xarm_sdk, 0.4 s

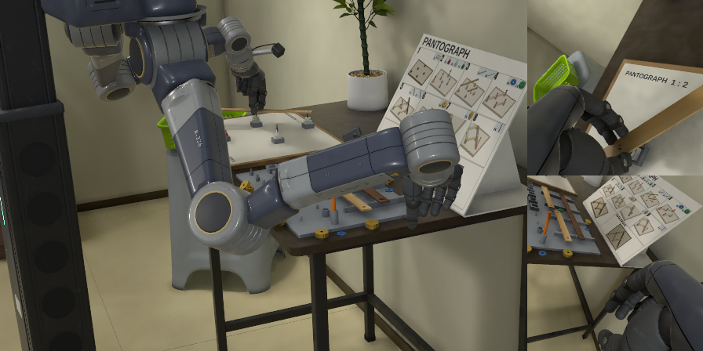R 354 -472 129, 6 30 -95, 70 66 26, 20, tips 15 30 124, 21 64 126, 4 64 125, -12 65 122, -28 67 109. L 539 478 63, -3 3 -100, -67 -75 0, 14, tips 16 -32 124, 25 -60 125, 7 -61 126, -10 -43 56, -22 -42 51. Base. Camera -366 -1489 629, 40 86 -33, 90 -44 -6
right.set_servo_cartesian([354.2, -471.7, 128.8, 164.8, -9.9, 136.0])
right.set_gripper_position(173)
right.move_thumb(15.0, 29.6, 124.3)
right.move_index(21.0, 64.1, 125.5)
right.move_middle(4.0, 64.3, 125.5)
right.move_ring(-12.5, 64.8, 121.8)
right.move_little(-27.7, 67.3, 108.9)
left.set_servo_cartesian([539.5, 477.6, 63.1, -179.9, 2.1, -41.7])
left.set_gripper_position(125)
left.move_thumb(15.7, -31.6, 124.0)
left.move_index(24.6, -60.5, 125.4)
left.move_middle(6.6, -60.9, 125.5)
left.move_ring(-10.0, -42.9, 56.0)
left.move_little(-22.2, -42.0, 51.2)
base.move(0.0, 0.0, 0.0)

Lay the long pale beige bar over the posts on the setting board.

right.set_servo_cartesian([354.2, -471.9, 128.8, 164.8, -9.9, 136.0])
right.move_thumb(15.0, 28.8, 123.9)
right.move_index(21.0, 63.8, 125.3)
right.move_middle(4.1, 65.0, 125.1)
right.move_ring(-12.5, 65.3, 121.8)
right.move_little(-27.6, 67.4, 108.9)
left.set_servo_cartesian([539.5, 477.6, 61.9, -179.8, 2.1, -41.7])
left.set_gripper_position(0)
left.move_thumb(18.4, -58.5, 113.1)
left.move_index(21.8, -46.6, 120.3)
left.move_middle(5.6, -48.0, 119.6)
left.move_ring(-10.3, -42.3, 56.0)
left.move_little(-21.8, -42.1, 51.3)
